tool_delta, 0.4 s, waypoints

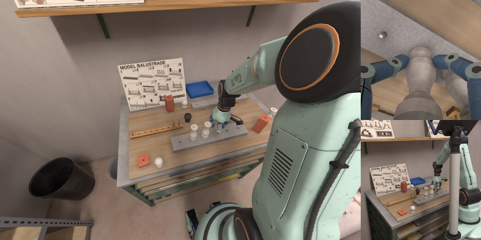R 203 547 406, 4 100 -1, -97 4 -26, 35, tips 0 -26 147, 22 13 146, -22 12 146. Base. Head -14 50. Camera 646, 0 77 64, 100 0 0

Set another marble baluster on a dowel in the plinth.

R500500504500500500486t500510497i491494496m509493496 B499500500 E500500
